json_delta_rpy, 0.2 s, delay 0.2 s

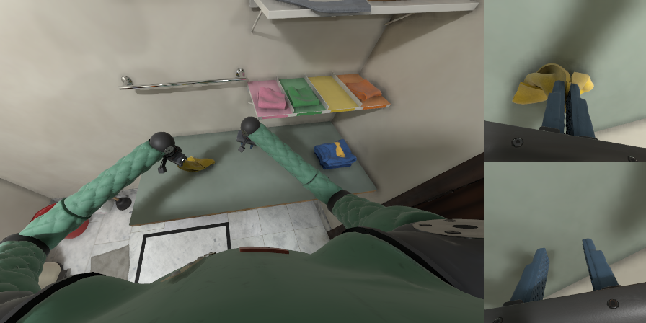R 719 -125 914, 31 0 -95, 33 94 11, 40. L 635 233 931, 21 1 -98, 54 83 13, 4. Base. Head -9 54. Camera 134 -9 1603, 57 -9 -82, -15 -99 0

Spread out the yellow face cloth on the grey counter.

{"left": {"position": {"x": 5.9, "y": -7.6, "z": 21.9}, "rotation": {"roll": 1.5, "pitch": -2.2, "yaw": -6.3}, "grip": 0.03}}
